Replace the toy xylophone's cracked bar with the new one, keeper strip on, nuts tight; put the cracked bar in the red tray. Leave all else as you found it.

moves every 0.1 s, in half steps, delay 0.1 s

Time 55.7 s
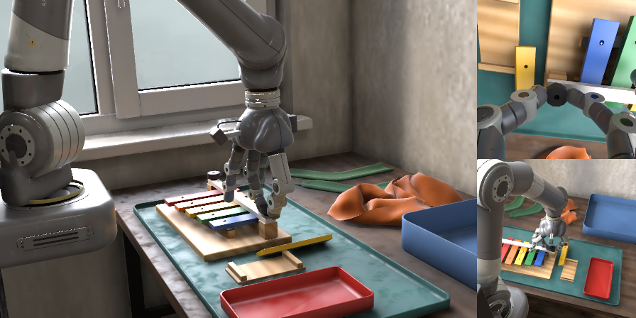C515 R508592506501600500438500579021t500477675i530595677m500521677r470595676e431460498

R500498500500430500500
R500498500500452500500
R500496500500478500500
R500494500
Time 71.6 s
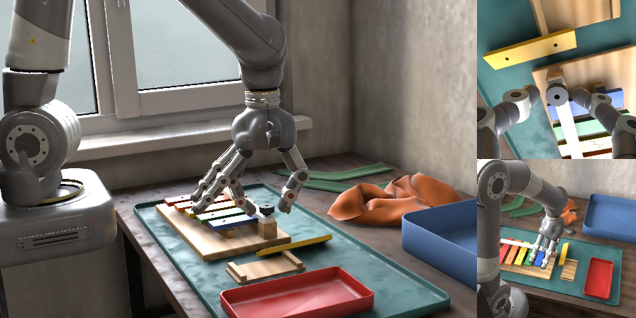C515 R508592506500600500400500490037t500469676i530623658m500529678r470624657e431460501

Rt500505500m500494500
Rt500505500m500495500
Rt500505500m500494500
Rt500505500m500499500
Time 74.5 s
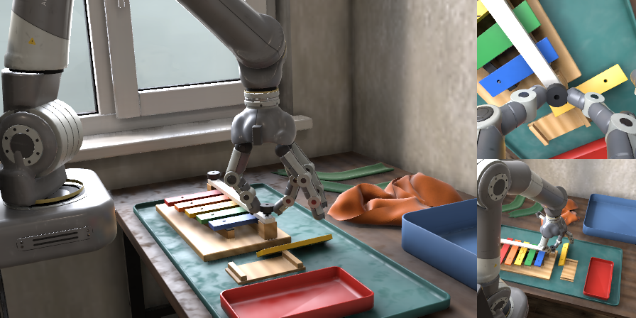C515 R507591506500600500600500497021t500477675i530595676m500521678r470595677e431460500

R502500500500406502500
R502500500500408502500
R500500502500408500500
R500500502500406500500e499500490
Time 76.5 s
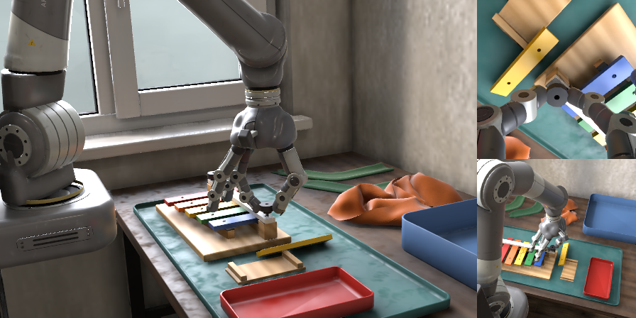C515 R508591506500600500409500542021t500477675i530595676m500521678r470595677e431460497

R500494500
R500494500
hold
hold
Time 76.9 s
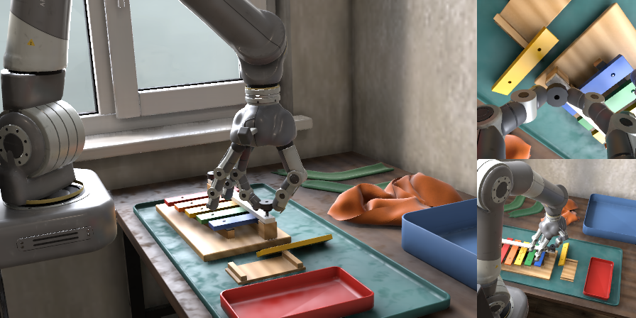C515 R508590506500600500409500542021t500477675i530595676m500521678r470595677e430460498

hold
R498494500
R498486500
R500476500
R504472502500504500500
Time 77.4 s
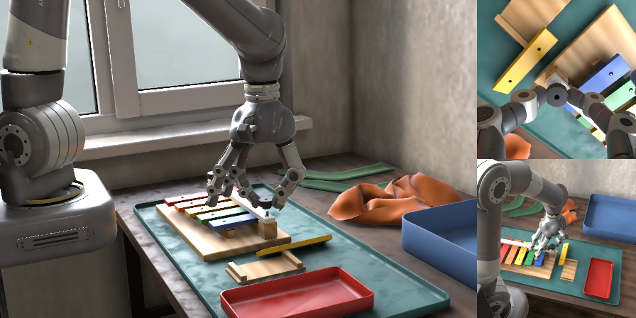C515 R508587506500600500409500542021t500477675i530595676m500521678r470595677e428460499

R511478511500516500500
R519488521500528500500
R524498526500534500500
R522504526500534502500
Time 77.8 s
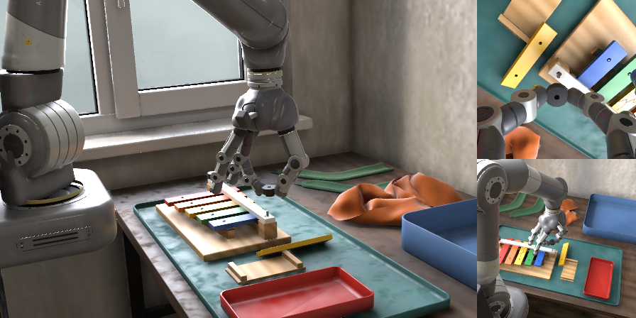C515 R510583509501600500415501552021t500477675i530595676m500521678r470595677e428460499

R522506524500534500500
R524506526500534500500
R524504526500534500500
R524506526500534500500
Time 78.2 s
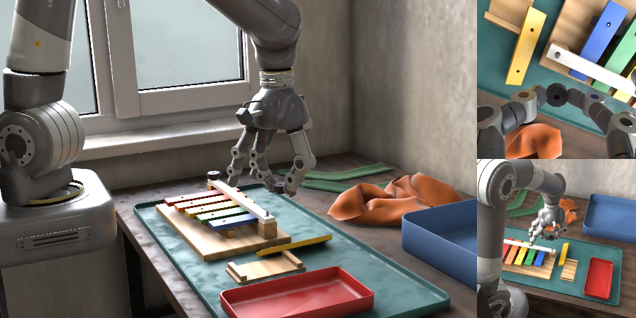C515 R516584514500600500432500573021t500477675i530595676m500521678r470595677e435461498

R524508526500534498500
R524510526500534498500
R522522524500532500500
R517540519502526500500
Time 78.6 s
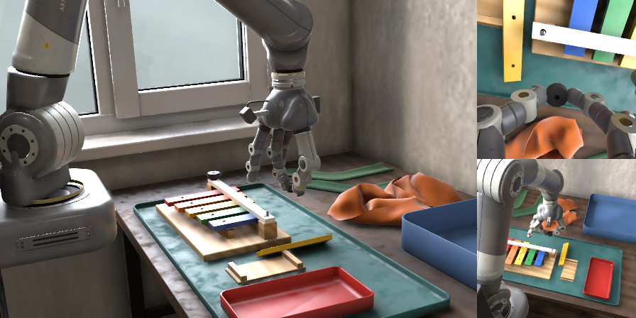C515 R522587520500600499456501590021t500477675i530595676m500521678r470595677e444464498

R511552513502514498500e541516491
R504558504500504498500
R500558500
R498554502
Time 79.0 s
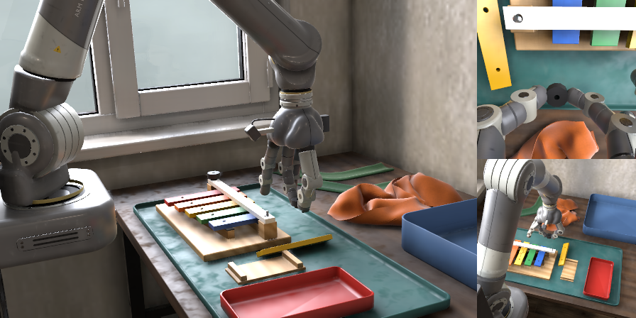C515 R524599523500600500465500594021t500477675i530595676m500521678r470595677e453468496

R496536502
R498520500
R500510498
R500506498
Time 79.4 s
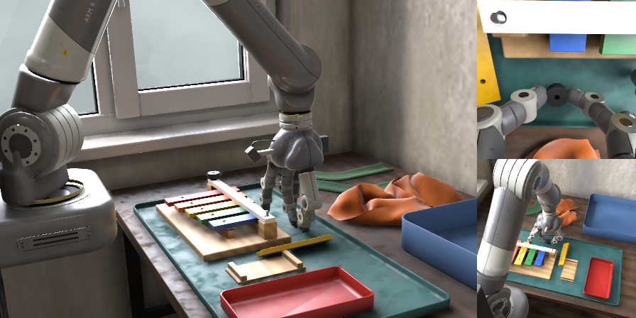C515 R523606523500600500465500594021t500477675i530595676m500521678r470595677e456469496

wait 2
R500504500
Rt500513495m500478491
Rt500505499m500492498
Rt500499500m500501500
Rt500498500m500502500
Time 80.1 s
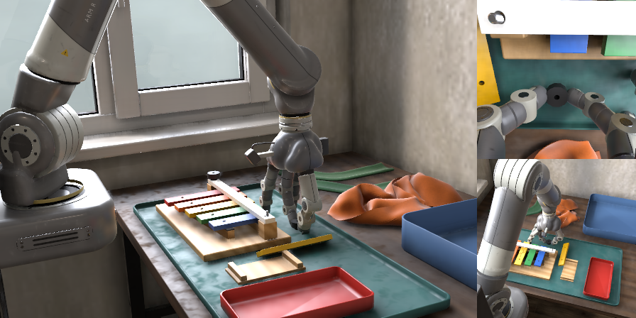C515 R523606523500600500465500594021t500477675i530595676m500521678r470595677e456469496

Rt500497500m500503500
Rt500496500m500504500
Rt500490500i500514492m500510500r500515492
Rt500488501i500522487m500511501r500520488
Rt500488501i500523485m500510501r500521487
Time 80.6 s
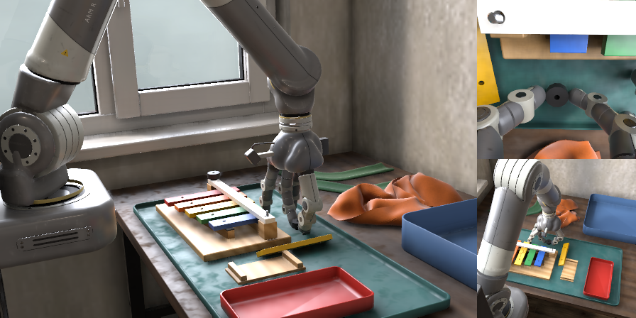C515 R523606523500600500465500594029t500473675i530597675m500525677r470597675e456469496

Rt500490501i500515489m500508501r500516489
Rt500492501i500510492r500511491
Rt500501500m500499500r500507494
Rt500510498i500499501m500487497r500499500
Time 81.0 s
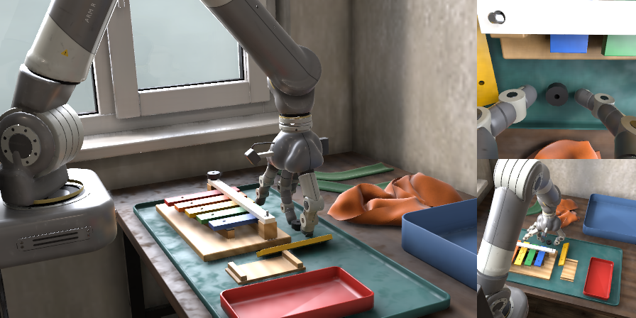C515 R523606523500600500465500594047t500463675i530621660m500533677r470621661e456469496

Rt500518496i500492506m500476493r500492506
Rt500520495m500472491r500492506
R500498500t500496502i500505496m500510503r500505496
R500482500t500492503i500508494m500516505r500508494
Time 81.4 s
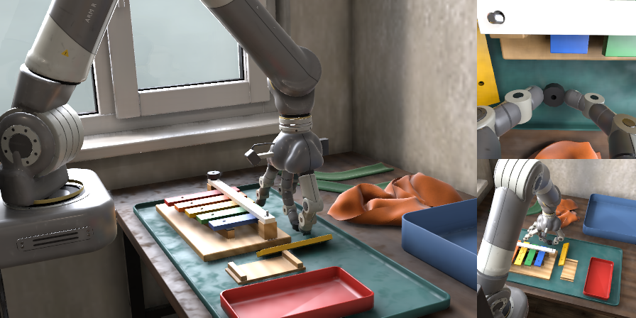C515 R523607523500600500465501594022t500473674i530616663m500518674r470616664e456469496

R500462498t500491503m500517505
R500436498t500496501m500507502
R498420502500504500500t500499500m500500499
R489420511500526502500m500498499
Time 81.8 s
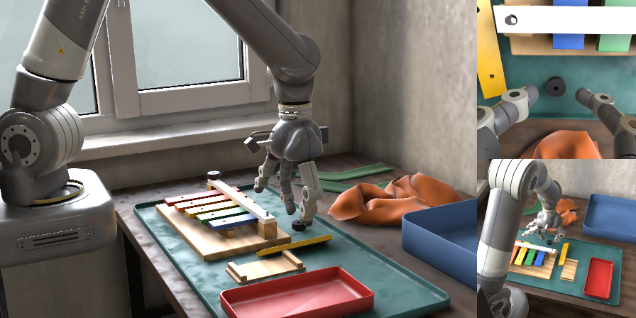C515 R524596523501600500465500594046t500465676i530625657m500534679r470625657e448465497

R481430519500550502500m500498499
R476456526500570502500
R470480532500582502500
R468494534500588502500
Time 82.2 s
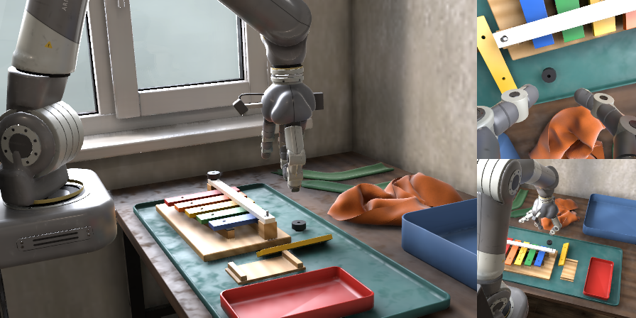C515 R519583527500600500507500600043t500466676i530625657m500532678r470625657e438462501

R468496534500588500500
R468498534500586500500
R470496534500586500500m500501500
R470496534500584500500
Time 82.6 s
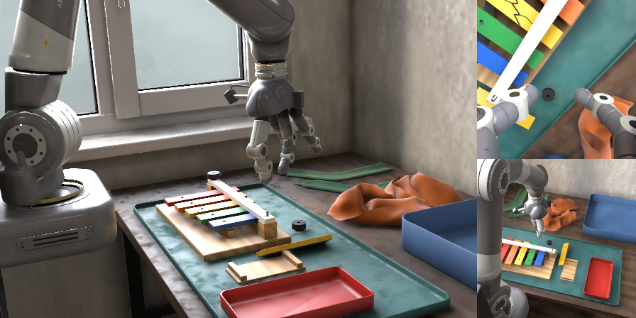C515 R513583533500600500561500579043t500466676i530625657m500532678r470625657e435461503

R470498532502584500500
R472498532502584500500
R472500530500584502500
R472500532500584502500
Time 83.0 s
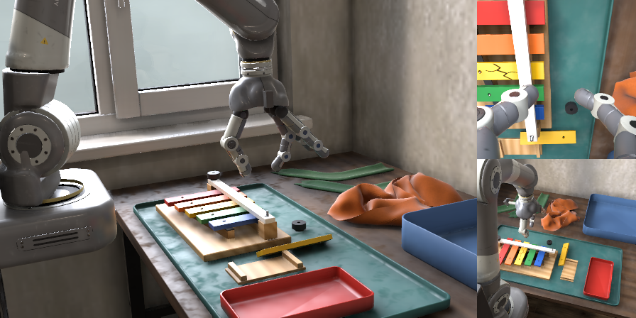C515 R505582542500600500598500518044t500466676i530625657m500533678r470625657e430460506

R472500532500582500500
R470498532500582498500t500499500
R470498532502584500500
R470498532502584500500
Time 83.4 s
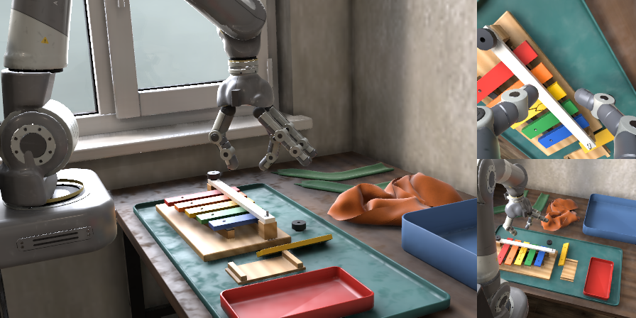C515 R498582549500600500589500455044t500466676i530625657m500533678r470625657e427460507

R472498534500584500500
R471498536500584500500
R469498536502584500500
R470498532502584500500
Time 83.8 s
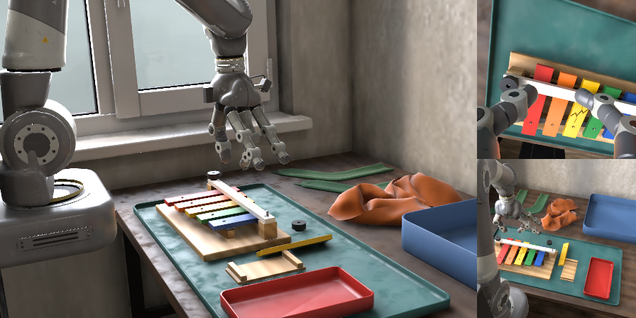C515 R492582556500600500544500410045t500465676i530625657m500533678r470625657e425459508

R470498532500584500500t500499500m500501500
R470498532500584500500
R470500530500584500500
R474506526502582500500
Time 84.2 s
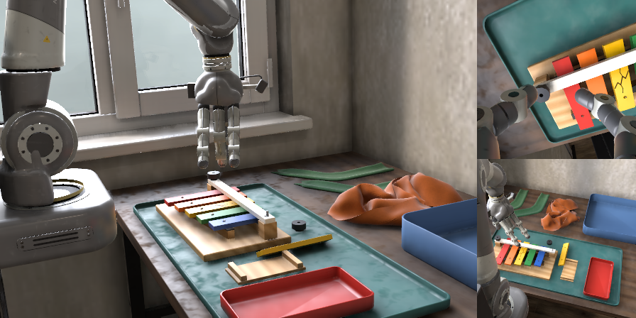C515 R485581564501600500480500402046t500465676i530625657m500533678r470625657e423459508

R478514525502578500500
R487522517500562502500
R494526506500544502500
R500518500500524500500
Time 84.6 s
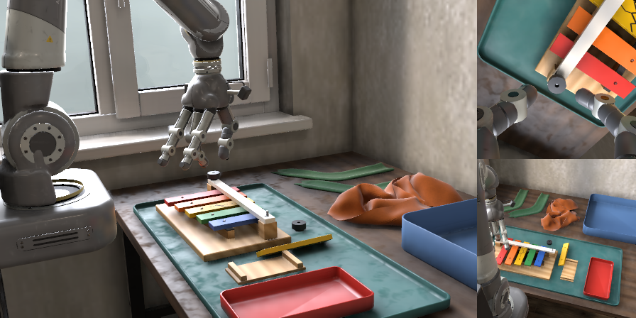C515 R481585568500600500433500425046t500464676i530625657m500534678r470625657e426460510

R500506500
hold
hold
R500506500502500500500t500501500
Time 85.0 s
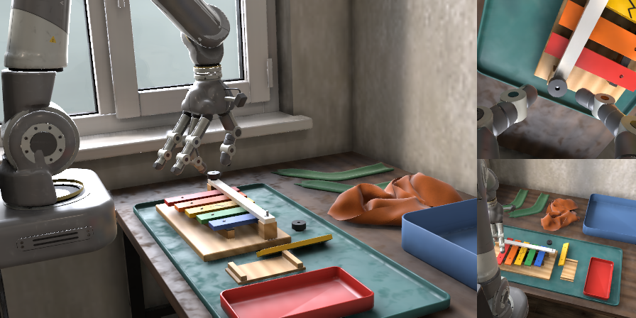C515 R481586568500600500429500430046t500464676i530625657m500534678r470625657e426460511

R500514500500502500500t500505499i500499501m500494499r500499501
R500518498500502500500t500503500i500499500m500497500r500500499
R498516498t500506498i500498501m500492498r500499501
R498516498t500501500i500501499m500499501r500501499
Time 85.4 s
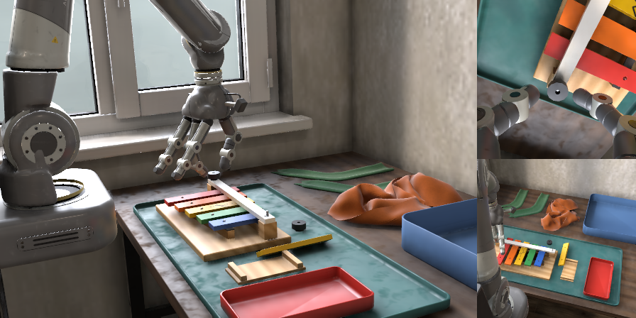C515 R481590568500600500428500431039t500468676i530621660m500529677r470622659e428460511

R498516498500502500500t500506498i500502498m500492498r500501499
R500510498t500499501i500503497m500502501r500502498
R500502500i500505496r500503497
Ri500505496
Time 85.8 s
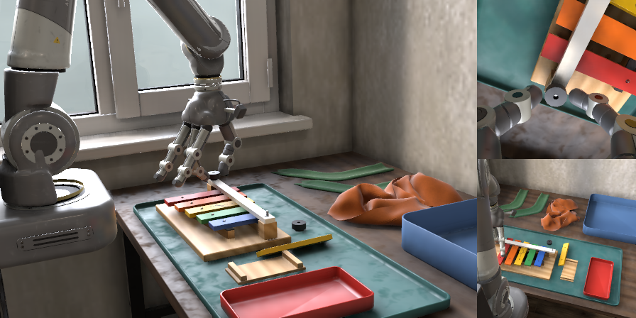C515 R481592568500600500427500432033t500470675i530619662m500526677r470622660e429461512

Rt500504501m500496501r500503497
Rt500505500i500503497m500496500
Rt500506500m500495500
Rt500506500m500495500
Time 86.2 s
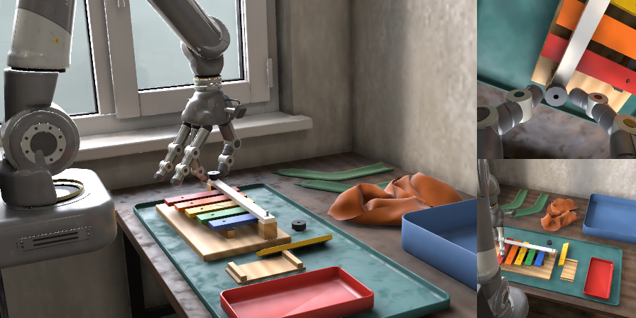C515 R481592568500600500427500432029t500473676i530624658m500525678r470621660e429461512

Rt500506500m500495500
Rt500501500m500495500
Rt500505498m500494498r500503497
Rt500512495i500494505m500482493r500500499
Rt500520492i500493506m500472487r500496503
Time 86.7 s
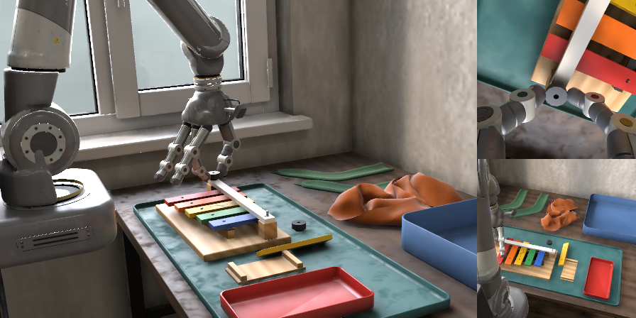C515 R481592568500600500427500432023t500476676i530623658m500522678r470620661e429461512

Rt500521491i500492506m500469485r500494505
Rt500521492i500492506r500494504
Ri500492506m500470486r500496503
Ri500492505r500496502
